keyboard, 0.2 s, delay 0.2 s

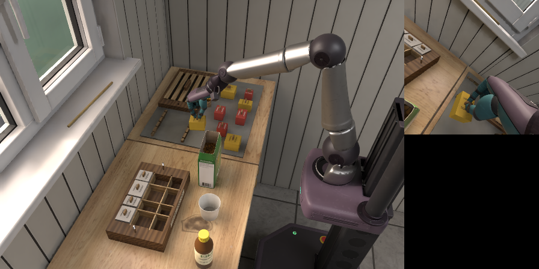R -24 880 1032, 0 100 0, -97 0 24, 0, tips 15 38 124, 16 54 126, 6 45 63, -10 43 56, -22 42 51. Base. Camera 1052, 0 69 72, 100 1 0

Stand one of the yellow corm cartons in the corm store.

> a27 r1 s47
